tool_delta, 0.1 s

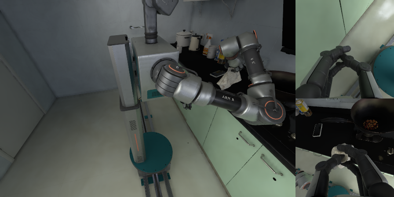R 531 352 726, 62 68 39, 49 5 -87, 1, tips 0 -8 144, 23 -10 142, 0 10 148, -23 -8 141. L 352 848 909, 42 87 -26, -70 13 -71, 0, tips 0 -3 140, 23 5 142, 0 -11 149, -23 5 143. Base. Camera 1422, -4 61 79, 100 6 0

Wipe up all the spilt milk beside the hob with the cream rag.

R500500500500500500499t500523485i500497498m500479491r500498499 L500500500500500500501t500498499i500497501m500514494r500497501 B500435501
